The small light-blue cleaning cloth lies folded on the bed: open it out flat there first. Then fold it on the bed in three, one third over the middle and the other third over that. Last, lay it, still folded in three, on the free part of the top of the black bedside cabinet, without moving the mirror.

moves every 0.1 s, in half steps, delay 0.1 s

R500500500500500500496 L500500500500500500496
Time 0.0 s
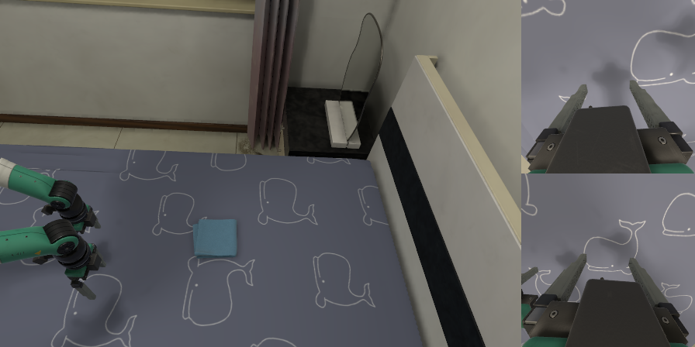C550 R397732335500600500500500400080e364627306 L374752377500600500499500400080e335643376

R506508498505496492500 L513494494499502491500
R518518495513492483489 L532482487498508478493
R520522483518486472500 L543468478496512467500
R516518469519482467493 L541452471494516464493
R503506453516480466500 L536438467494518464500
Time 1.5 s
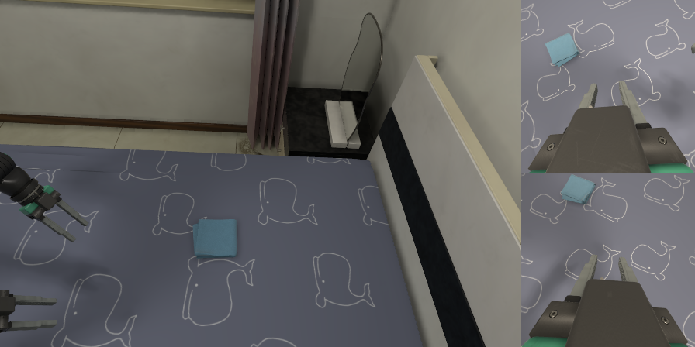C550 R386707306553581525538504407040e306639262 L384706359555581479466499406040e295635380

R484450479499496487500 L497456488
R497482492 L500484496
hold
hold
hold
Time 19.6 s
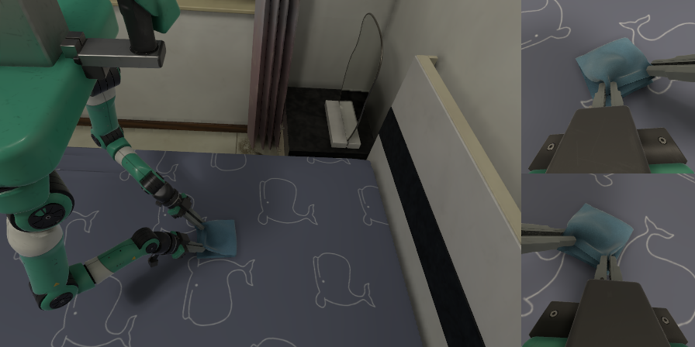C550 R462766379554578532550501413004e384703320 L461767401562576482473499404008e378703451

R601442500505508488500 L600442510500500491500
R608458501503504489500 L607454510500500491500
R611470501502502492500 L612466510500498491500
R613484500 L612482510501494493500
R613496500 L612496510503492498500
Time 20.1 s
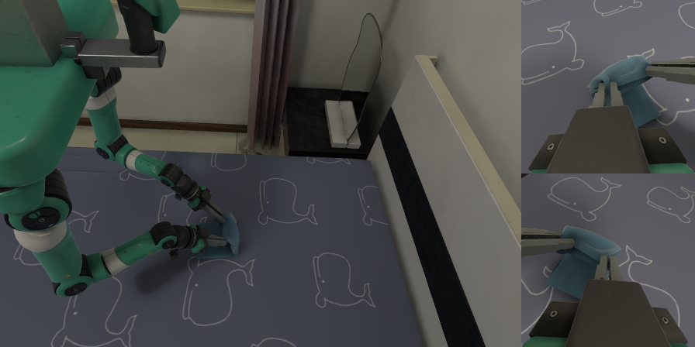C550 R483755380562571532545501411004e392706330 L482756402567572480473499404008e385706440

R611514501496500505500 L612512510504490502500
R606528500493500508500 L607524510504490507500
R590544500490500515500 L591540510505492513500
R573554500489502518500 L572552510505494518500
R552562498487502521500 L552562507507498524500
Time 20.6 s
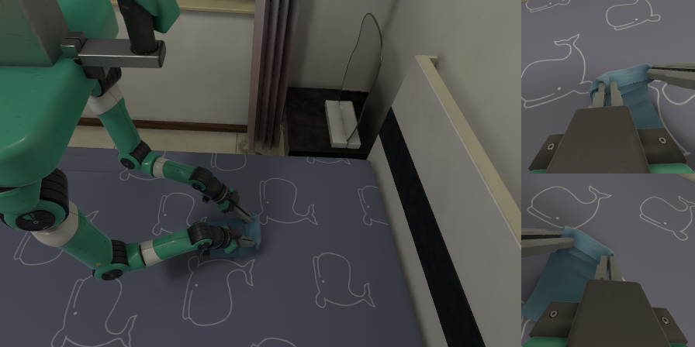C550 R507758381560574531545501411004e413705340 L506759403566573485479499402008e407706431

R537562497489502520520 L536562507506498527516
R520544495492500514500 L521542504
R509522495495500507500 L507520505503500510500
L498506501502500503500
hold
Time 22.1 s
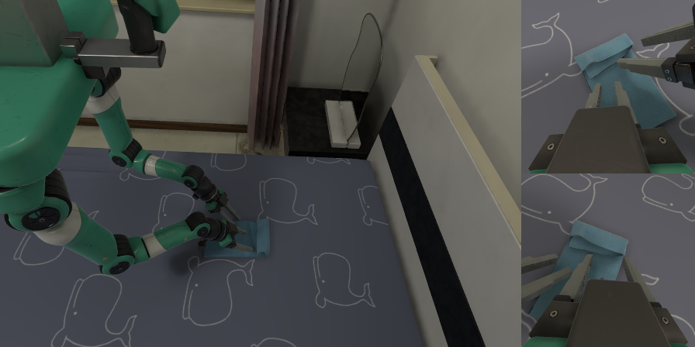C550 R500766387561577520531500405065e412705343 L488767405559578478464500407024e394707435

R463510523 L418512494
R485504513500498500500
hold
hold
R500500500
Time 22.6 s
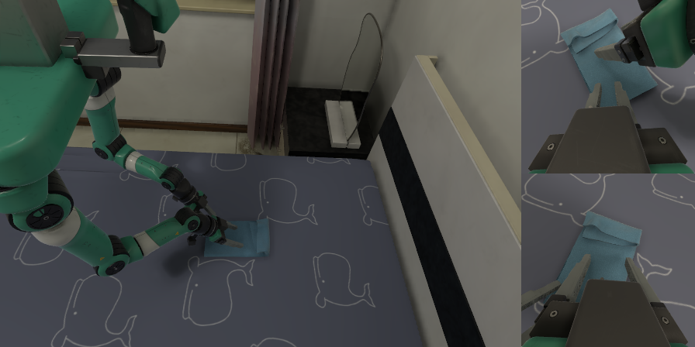C550 R493768392561577520532500405065e409706342 L472769403557579477463500407024e383705441

hold
hold
B503500500
B512500500
B520500500
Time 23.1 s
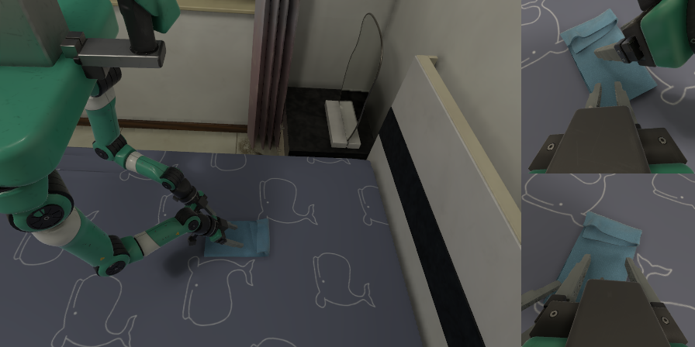C550 R493768392561577520532500405065e410706342 L472769403557579477463500407024e383705441

B520500500
hold
hold
hold
hold
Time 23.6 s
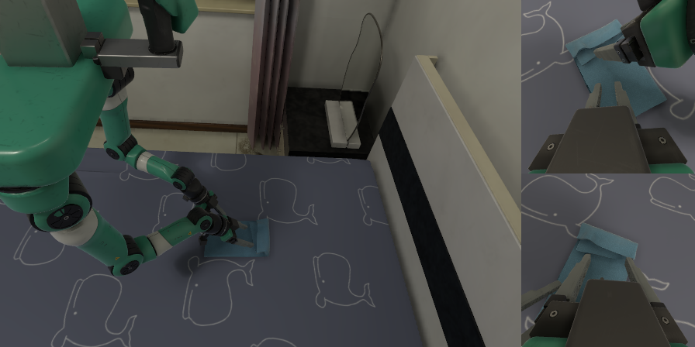C550 R501768392561577521532500405065e417706342 L480769404557579477463500407024e390705441

hold
hold
R497500499
hold
hold
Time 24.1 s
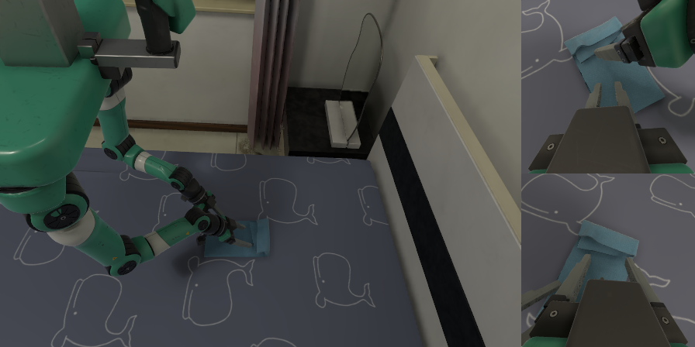C550 R500768392561577520532500405065e416706342 L479769404557579477463500407024e390705441

hold
hold
hold
R498518505499500503500 L495520496
R500534512 L492538491
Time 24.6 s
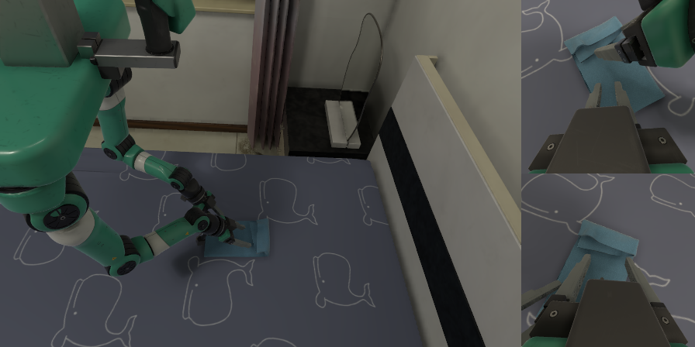C550 R500768392561577520532500405065e416706342 L479769404557579477463500407024e390705441

R501548513498500505500 L489552488
R499546514 L489552488
R499532510498500504500 L491536492
R498516505
hold
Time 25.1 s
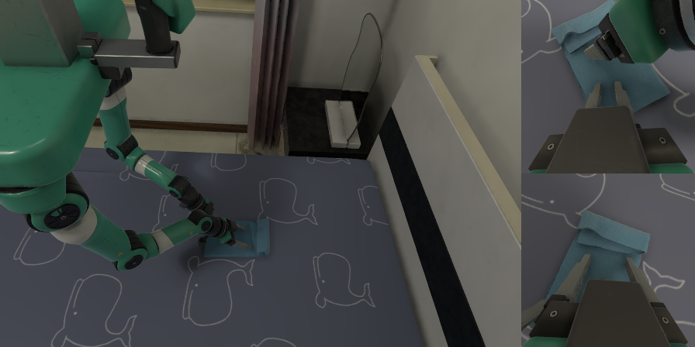C550 R500776394559578520532500405065e420705346 L477778402557579477463500407024e392706441

hold
hold
hold
R525500500502498499500
R548500500502496499500
R568498503501494497500
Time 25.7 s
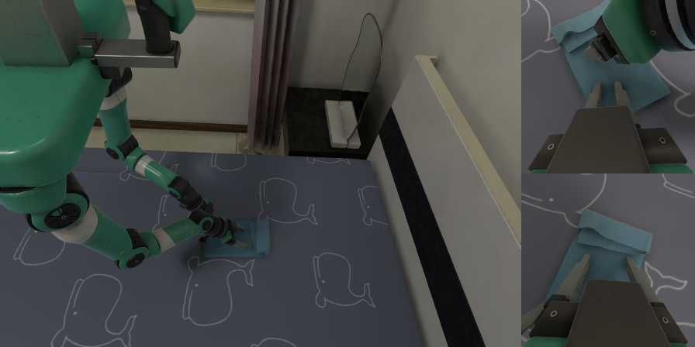C550 R501777395558579520532500405065e421705347 L477778402558578477463500407024e392706441

R571498503501494497500
R570498502501496497500
R570500502501496497500
R571500503501494497500
R567494501501496497490 L498498504
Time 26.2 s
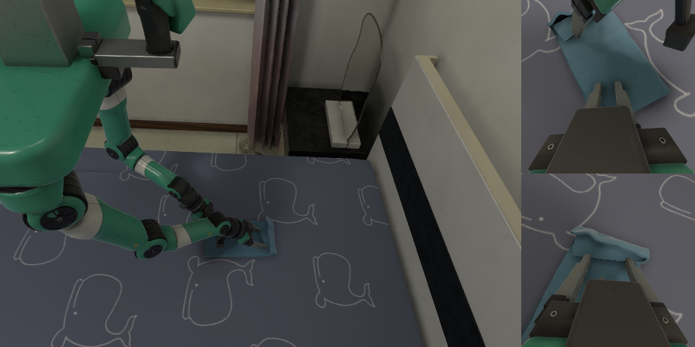C550 R516777395559577523535500407065e434700353 L477778401558578477463500407024e392706441

R550470490498502501490 L491468526
R525444475498510505490 L487436551
R483442454498512505494 L483430563500496500500
R446458434498512505491 L485448559500492500500
R422478415499510503500 L489472550500490500500
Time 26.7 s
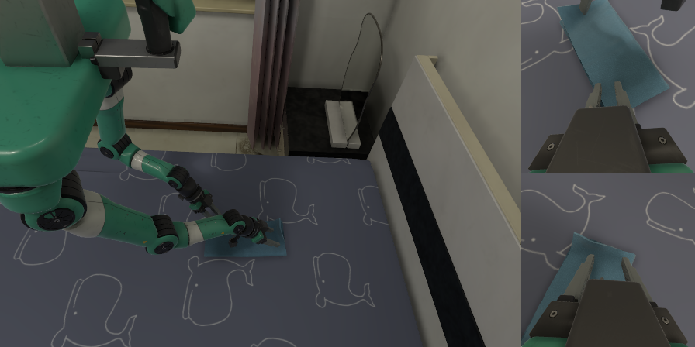C550 R525769392559578521533500406049e439698352 L476770409557579477464500407024e385704441

R408488407498508501495 L492486546500488500500
R403492406499506498500 L492492546502486499500
R400494405499506498495 L490492547502484499500
R400494405500506500500 L490492547502484499500
R400494405500506500495 L492492546500486500500
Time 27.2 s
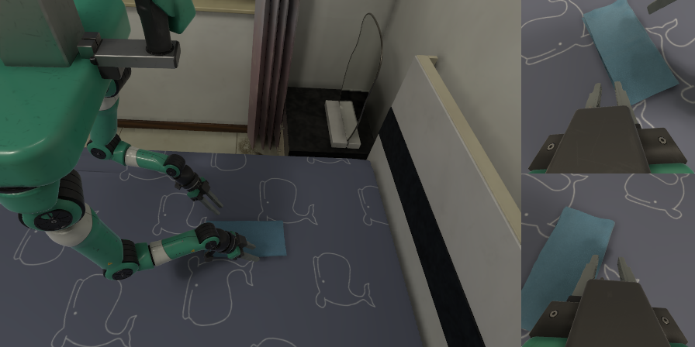C550 R506766373559579517528500404036e414706338 L473766419559579482472500404024e378702439

R400494405500506500500 L493494545500486500500
R400494405500506500495 L492494546502486499500
R399496403500506500500 L492494546503486501500
R404496407498506501500 L491492544503486501500
R431496436497506499500 L495494532500490500500
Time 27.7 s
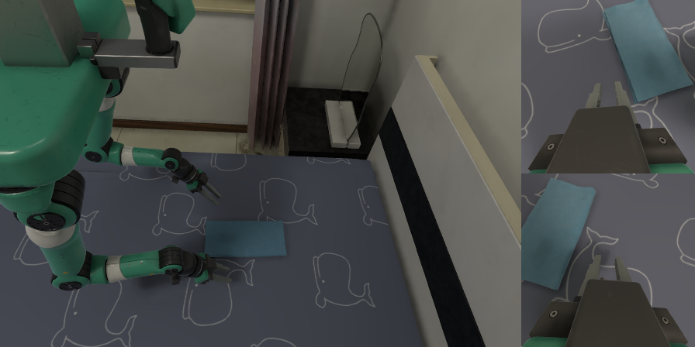C550 R484764352559579516524501403026e388704332 L471764429561579489482500402024e375701434

R465498467 L498498517500494500500
hold
L501500502
R499500498500500500500
hold
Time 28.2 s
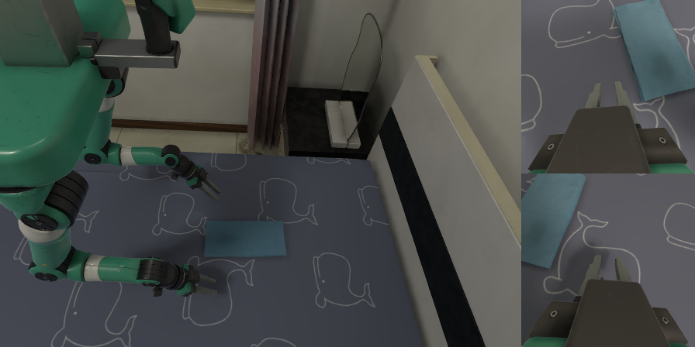C550 R475764343560579513522500402026e379701336 L471764433561579492487500401024e374701432

hold
hold
hold
B500502497
B501505491
B501509484
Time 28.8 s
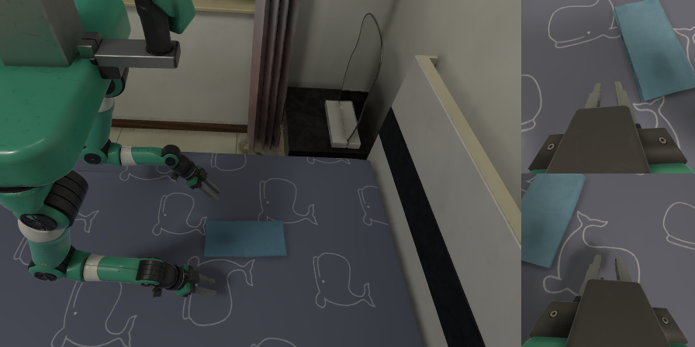C550 R475764343560579513521500402026e378701336 L471764433561579491486500401024e374701432

B502512478
B502516471
L500500500 B503520465
B504524458
B504527452
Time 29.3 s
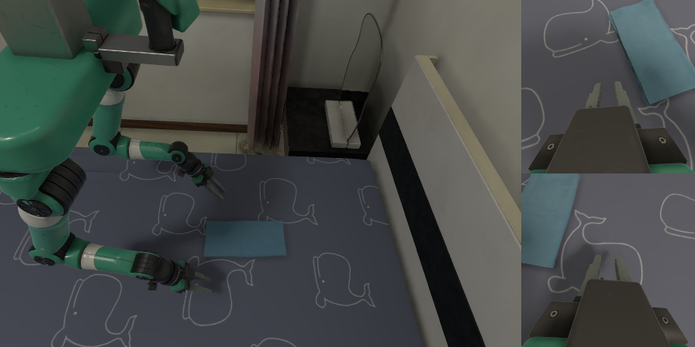C550 R471764344561579507511500401026e375701346 L477764434560579485476500403024e380701442

B505530447
B506533442
B506535437
B507538432
B507540428
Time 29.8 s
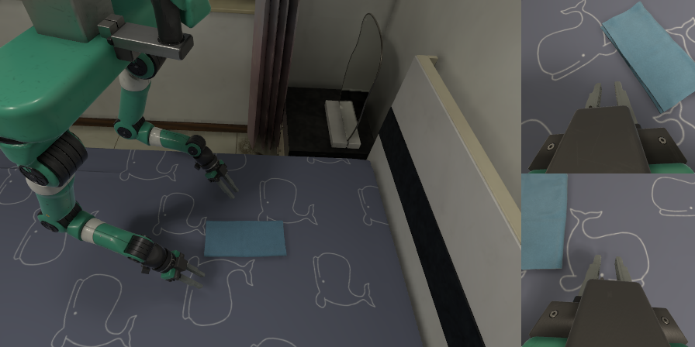C550 R464764349561579494490500401026e371701370 L489764436555579473456500410024e395701462

B508542425
B508544422
B509545419
B509546416
B510547415
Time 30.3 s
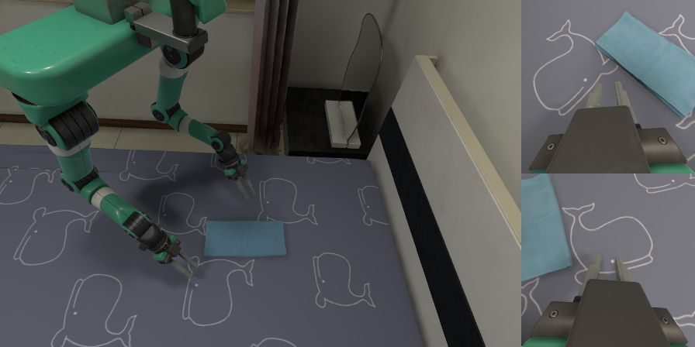C550 R456764357557579477462500408026e372701403 L504764433545579459432500426024e422701485

B510548414
B509548414
B509548414
B509548415
B510547416
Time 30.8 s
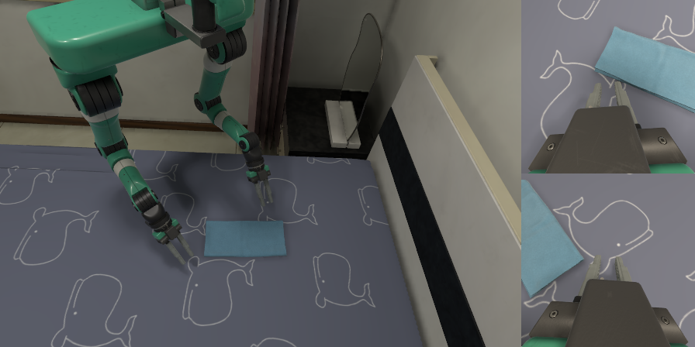C550 R450764368547579460435500424026e386701438 L520764425530579446413500452024e458701500

B509546417
B509544420
B508543423
B508541426
B507539429
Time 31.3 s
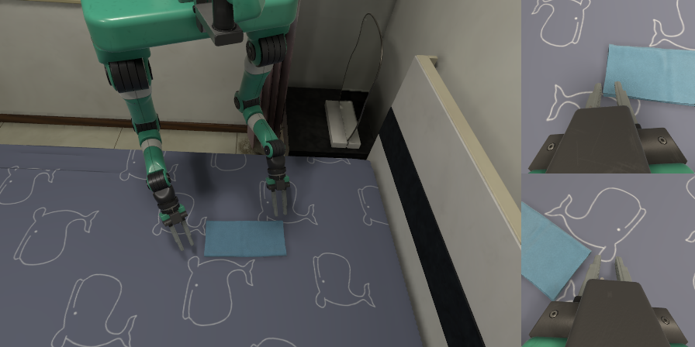C550 R449764379533579448415500447026e408701465 L532764412513579440402500480024e496701503

B507537433
B506535438
B505532444
B504528449
B504525455
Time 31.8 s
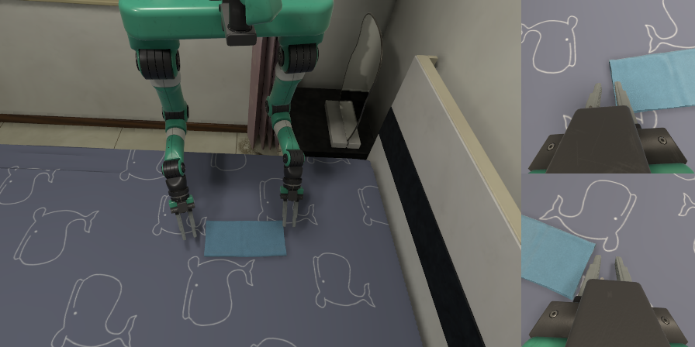C550 R450764388520579442405500468026e431701482 L539764401498579439400500503024e525701497

B504522461
B503519467
B502515473
B501511480
B501507487
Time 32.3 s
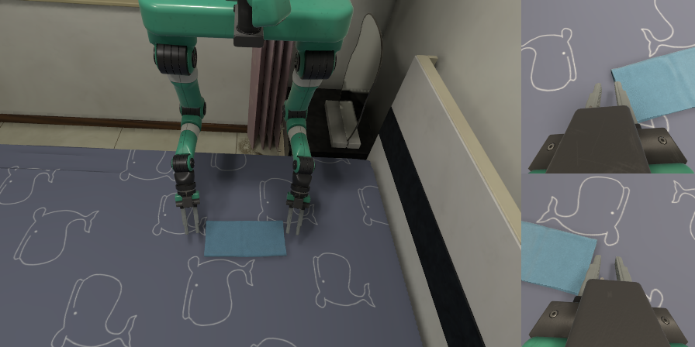C550 R451764392512579439402500481026e446701488 L541764394490579439401500516024e541701491

B500504493
hold
hold
hold
hold
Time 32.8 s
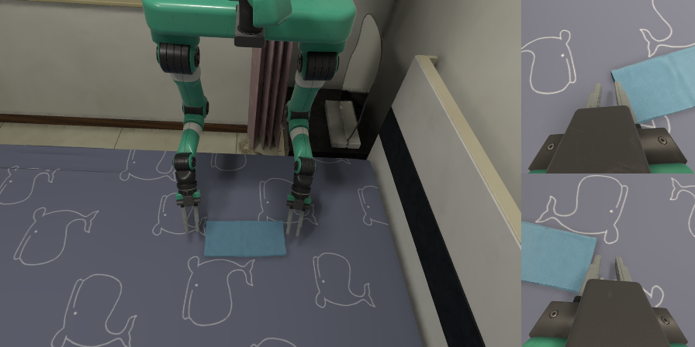C550 R451764393511579439402500483026e448701490 L541764393489579440402500518024e544701489

hold
hold
hold
R522512527503500501500 L482514528504496500500
R544526551507500500500 L464526556506494498500
R560536573510500501500 L452534578509492499500
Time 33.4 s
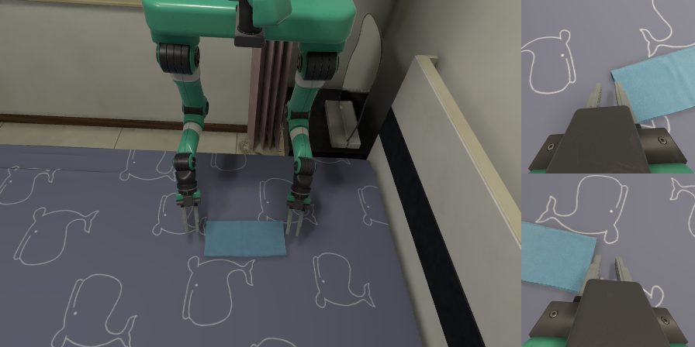C550 R452764394510579440401500483026e447701490 L540764394489579440401500517024e545701490

R562538576511502502500 L450536581509492499500
R558544565508508502500 L454544569511494498500
R549550552504514500500 L459550554511494498500
R534548531499514498500 L472550534
R517540515499508498500 L486542519
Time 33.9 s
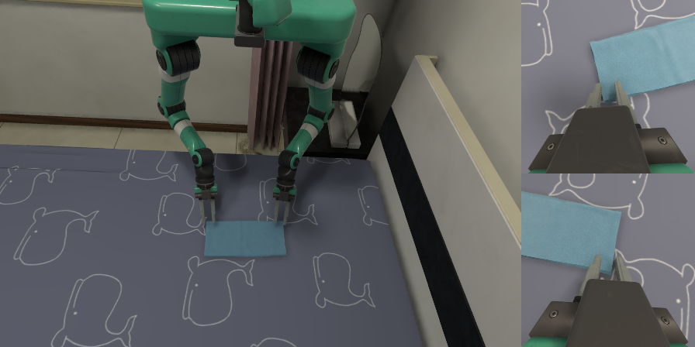C550 R465774409507583445401499487026e425699486 L530773410494584446401501512024e567698488

R507526507 L495528508
hold
hold
R502504503502500499490 L500504504501500502490
R502504503502500499490 L500504504501500502490
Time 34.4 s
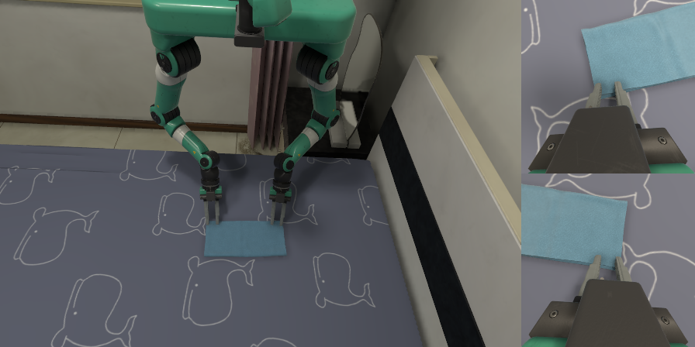C550 R467779410505582444400500490026e422700480 L529779412495584446401501511024e570699484

R502504503502500499490 L500504504503500501490
L500504504503500501492
R499504503503500501492 L500504504503500501493
R499504503503500501492 L500504504502500499493
R497504502501500502495 L502504503502500499500
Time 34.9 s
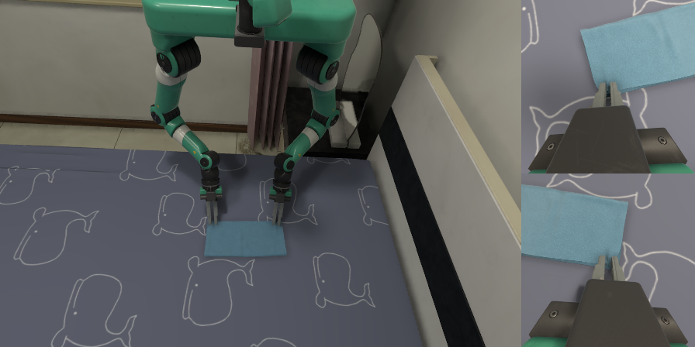C550 R467779410506583444401500490010e422700480 L528779412494585447401500511007e569699484

R497504502500500500495
hold
R495504503
hold
R495504503501500502490
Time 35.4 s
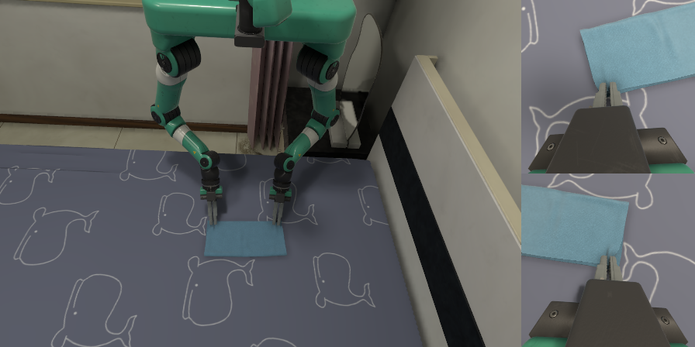C550 R468779410506582444401501490004e422700480 L528779412494585447401500511006e569699484

hold
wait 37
R495502503 L503502501
R499488498501494502500 L501488497499504498500
R502470492498486501500 L497470492497508499500
R504454488496480500500 L494454487496510500500
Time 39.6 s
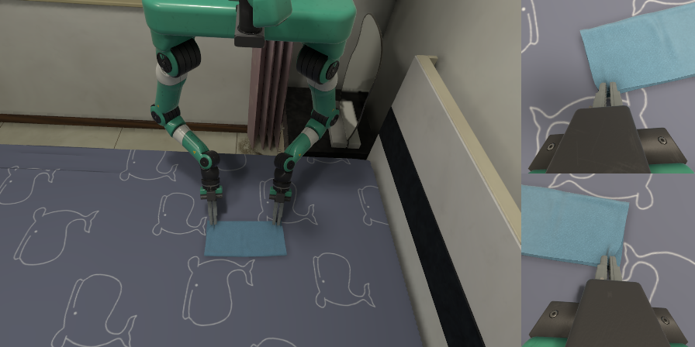C550 R468778410507582444401501489003e422700481 L528778412494585447401500512006e569699485

R506450487496480500500 L493450485496510500500
R504464488496484500500 L495464489496508500500
R502482492 L498482494
hold
R500498500
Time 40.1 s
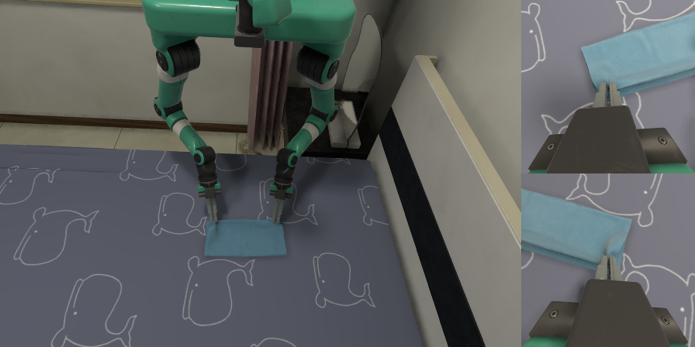C550 R469770408514581443403500476003e424698487 L527770410490583445402500518005e568698489

hold
hold
R500500500
R501496497 L501496497
R500474474492506498500 L501474476494498502500
R502448447481512496500 L502448447487498501500
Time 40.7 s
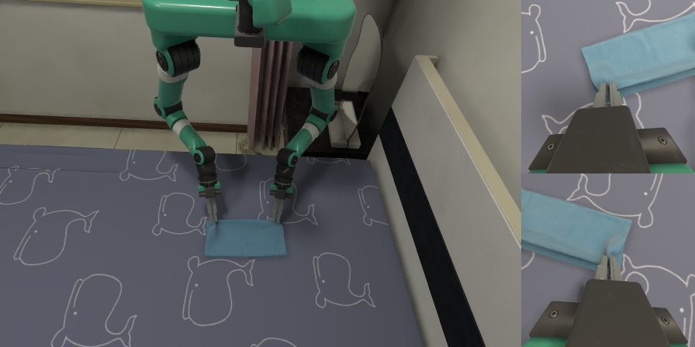C550 R469770408514581443403500476003e424698487 L527770409489583445402500518005e568698489

R503438422479514497500 L503438422481494503500
R503440408482510497500 L503440408478490502500
R503454399489504497500 L505452400479490501500
R503464396492502498500 L506462397484490501495
R502476395 L507476394
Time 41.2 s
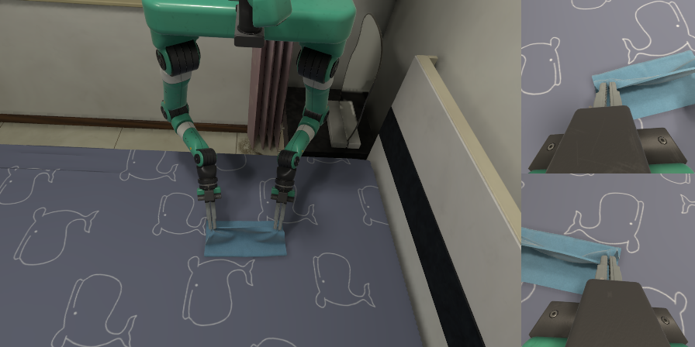C550 R469758392512573433401500483003e432701484 L527758394491575434401500514005e560700487

R502484395498502501500 L504486394496494500500
R501498393500508500500 L506498392497492499500
R504510394500512500500 L505510395500488500500
R505530400506512501500 L506528401504488500500
R503544408511508503500 L505542410512492500500
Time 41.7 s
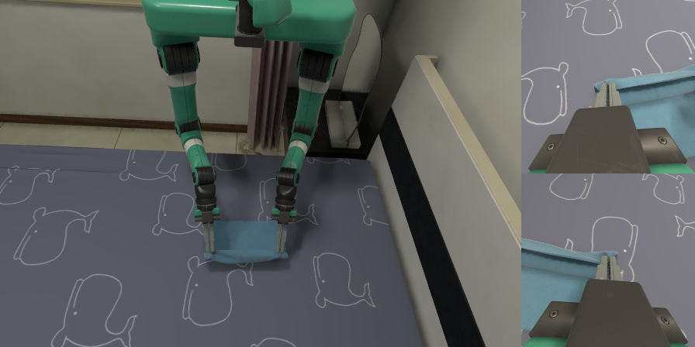C550 R470756368509572431401501487003e444706468 L528756370495572431400500507003e549706470

R502554425517506504500 L504554427516496499500
R501560445518508503500 L503560444519500500500
R500562462520510502500 L502564461519500500500
R500562474519510500522 L502562473519500500522
R501544483514508500500 L502542485513500499500
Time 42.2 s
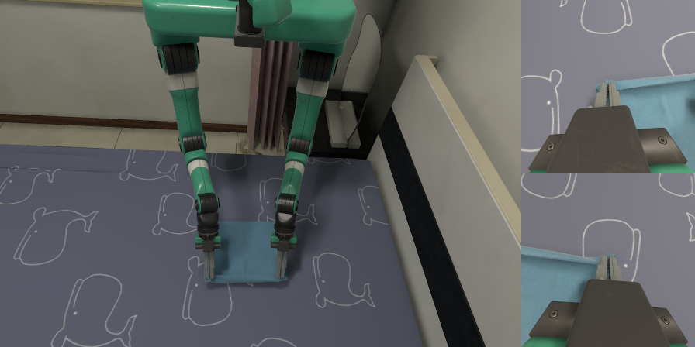C550 R470768352504579439400500493003e451705446 L529768354497579439400500504003e544706449

L500520493
hold
R499500503 L501500502
R485486488496500500500 L515486486496494500500
R468468468490500499500 L532470468491490501500
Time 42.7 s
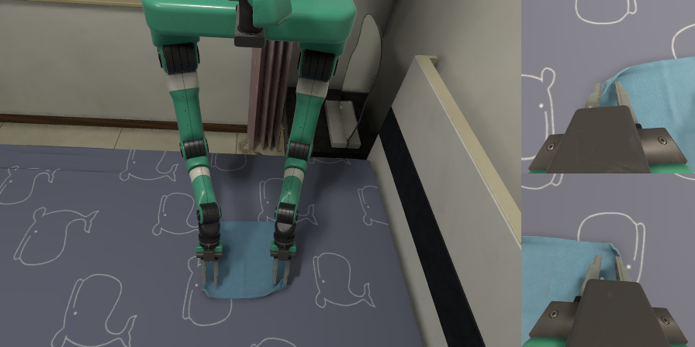C550 R470773350502583444400500497025e453703440 L529773352498583444400500504025e542705443

R452462457488494500500 L551464461488494500500
R440468457490486499505 L564468462490504499505
R429480462494478499500 L575480469494516499500
R423490468497472499500 L580488473497526499500
R441494478498478501500 L559494482498522501500
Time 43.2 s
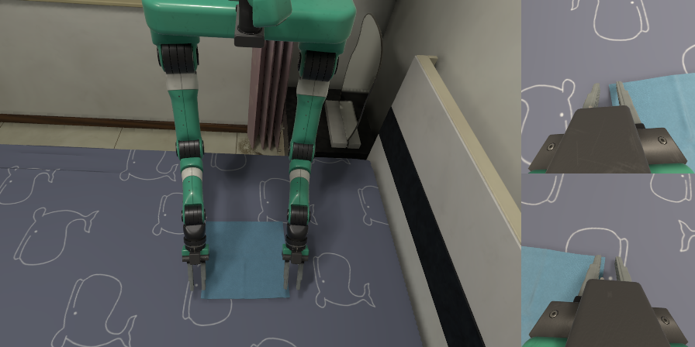C550 R460767342507579440401500490030e449703438 L540767345497579439400500505030e545704441

R469496489 L531496490
R492500498 L509500499499504498500
hold
R500500500500500500500
R500500500
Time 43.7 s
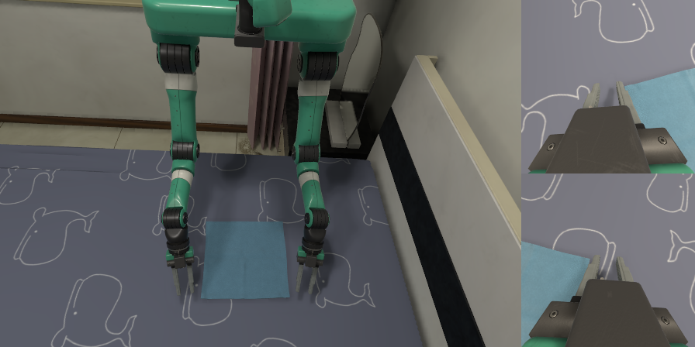C550 R452766339512579440402500480030e446702436 L547766342491579439401500515030e548704439

hold
hold
R536516501507512500500 L466514498506486501500
R574532501515524502500 L432530498512474500500
R599550499517528504500 L411550494516470499500
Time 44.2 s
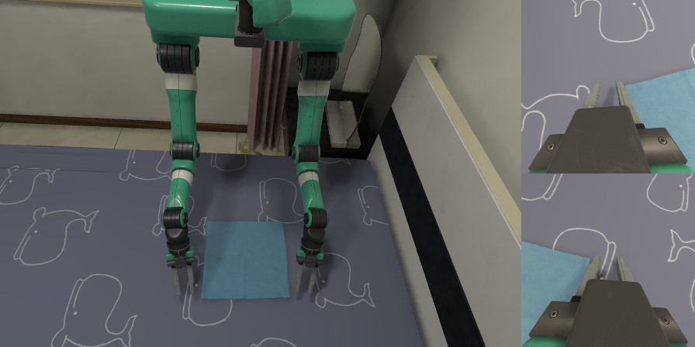C550 R454767340511580441402500482030e446702435 L546767342492579439401500513030e547703438

R593558498514522503500 L416560494516476499500
R562556501507512500500 L444556497512486500500
R530544502504506500490 L472544501506494501490
R509526504502502499500 L490526504
R504512502502500499490 L495512503501500502490
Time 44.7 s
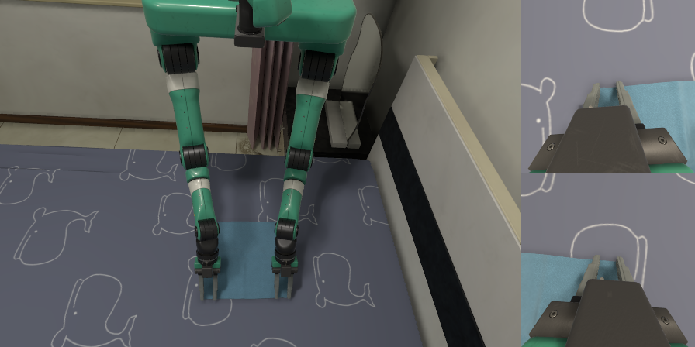C550 R470779339501585447400499496030e456697424 L531778341502585447400500496030e540699428

R502506503500500500490 L497504502500500500490
R502506503500500500490 L497504502500500500490
R504506502500500500490 L497504502500500500490
R502506503502500499494 L499504503503500501494
R502506503502500499494 L498504504503500501495
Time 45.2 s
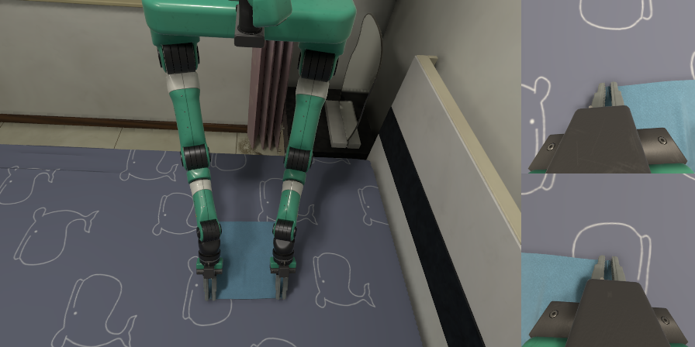C550 R471779339502584446400500497012e457696423 L530779341502584446400500496009e539699427

R502506503502500499495 L499504503
R502506503
L498504504
R504506502 L498504504500500500490
R503502505 L498500504
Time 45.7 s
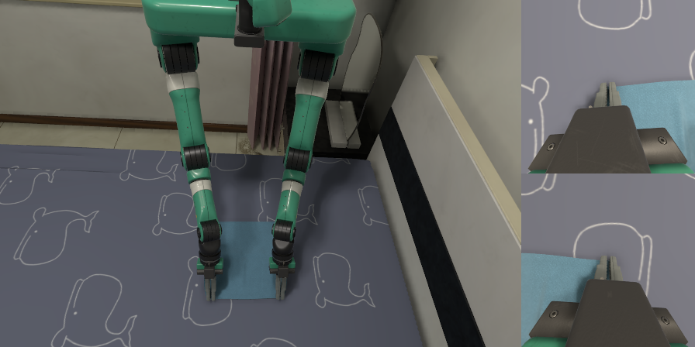C550 R472779339502585447400500497005e457696423 L529779341502585447400500496004e539699427

R504484510497500499500 L498482508497500499500
R502466515494500499500 L499464513494500499500
R500466514 L500466514
R499480510496500500500 L501480509496500500500
hold
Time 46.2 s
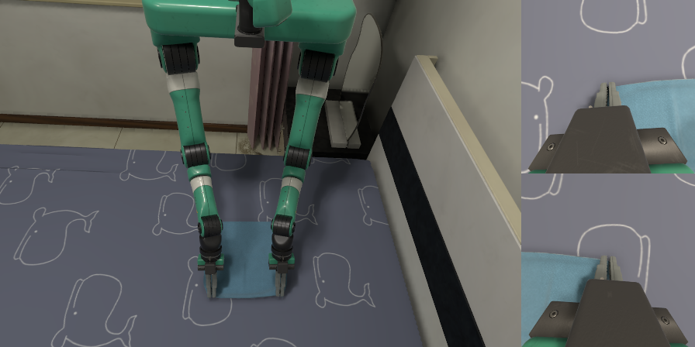C550 R472775341502583445400500497004e456699429 L529775343502583445400500496003e540701432

hold
hold
R498500501
hold
hold
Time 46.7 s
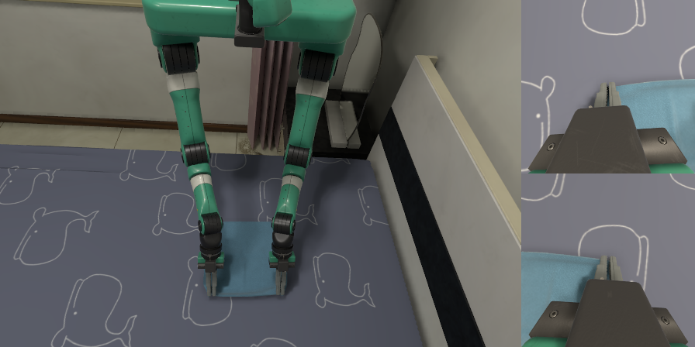C550 R472774341502583444400500497004e455700430 L529774343502583444400500496003e540701433

R499476522493498500500 L498476523490500499500
R497452547485494498500 L497452547483500499500
R496442576481490500500 L496444576477500498500
R494450591483488499500 L494450589477500498500
R495464590486494500500 L495464590481500500500
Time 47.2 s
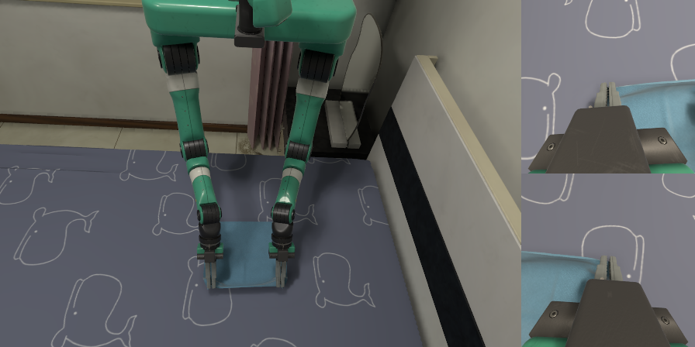C550 R472768348504579438400500494004e452704442 L528768350502578438400500496003e542705445

R495480590486504500500 L497478589487500501500
R495502590488510500500 L495502590
R495522586490510499500 L495522586496500500500
R496540564492506498500 L497540566494500499500
R497546540492502498521 L497548540493500500522
